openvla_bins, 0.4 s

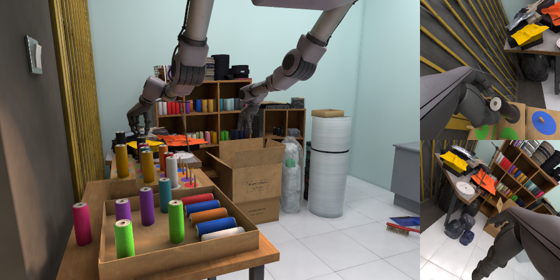R 177 -51 1379, 2 98 20, -31 -19 93, 96, tips 15 -12 123, 26 105 124, 5 106 125, -16 106 122, -40 102 103. L -301 -36 1210, 1 98 21, 83 10 -54, 40, tips 14 -18 124, 23 -73 125, 5 -75 126, -12 -42 56, -28 -40 51. Base. Camera 420, -2 -98 -20

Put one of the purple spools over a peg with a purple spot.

128 128 128 128 128 128 255 128 128 128 128 128 128 128 128 128 128 128 128 128 128 128 149 105 73 127 117 125 194 128 138 128 129 117 128 128 118 128 128 129 133 128 129 133 128 128 128
